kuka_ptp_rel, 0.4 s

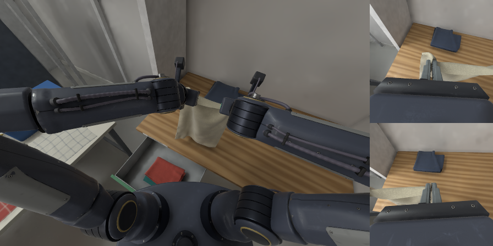R joints -58 -11 -13 128 -68 68 88, 375 -187 1221, 71 -26 -65, -35 -94 0, 4. L joints -7 12 44 115 -69 42 67, 439 -12 1219, 71 -26 -65, -35 -94 0, 4. Torso joints 589. Base. Head 0 55. Camera 43 0 1592, 57 0 -82, 0 -100 0

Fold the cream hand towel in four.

R: PTP_REL {A1 6.09, A2 6.45, A3 -7.53, A4 -3.03, A5 -3.62, A6 -12.63, A7 -2.64}
R: GRIP(6.3)
L: PTP_REL {A1 -1.79, A2 10.42, A3 -3.70, A4 -7.31, A5 -5.63, A6 0.61, A7 -0.21}
L: GRIP(0.0)
